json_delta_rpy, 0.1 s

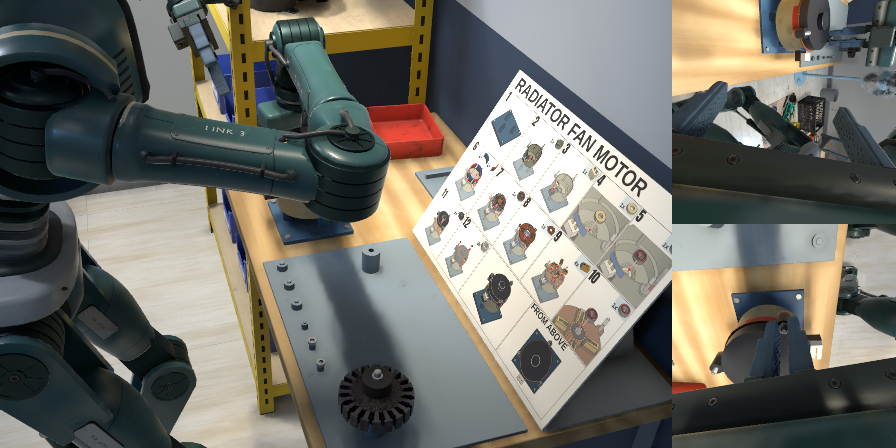R 368 -25 122, 0 1 -100, -99 -16 -1, 9. L 289 247 178, 19 -79 -59, -24 -62 75, 110. Base. Camera 139 -965 711, 24 78 -57, 96 -29 1

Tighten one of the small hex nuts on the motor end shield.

{"right": {"rotation": {"roll": 0.0, "pitch": 0.0, "yaw": -3.3}, "grip": 0.06}}
